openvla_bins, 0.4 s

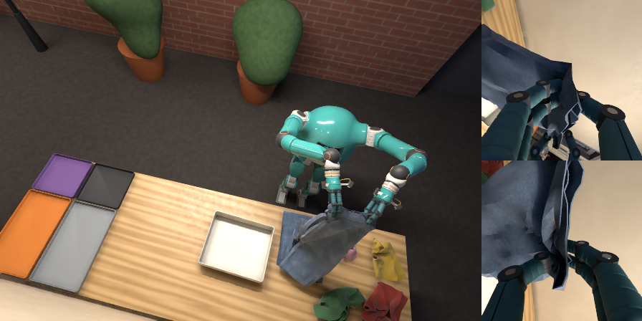R 389 217 1094, 3 100 -8, -5 -8 -100, 2, tips 0 -11 145, 12 7 147, -12 8 148. L 523 245 1083, -58 82 -4, -5 -8 -100, 0, tips 0 12 146, 12 -6 147, -12 -4 147. Base. Camera 2483, 5 -48 -87

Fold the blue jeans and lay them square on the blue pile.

129 124 138 130 128 128 0 128 128 128 128 128 128 128 128 128 129 124 137 130 130 127 0 128 128 128 128 128 128 128 128 128 128 128 128
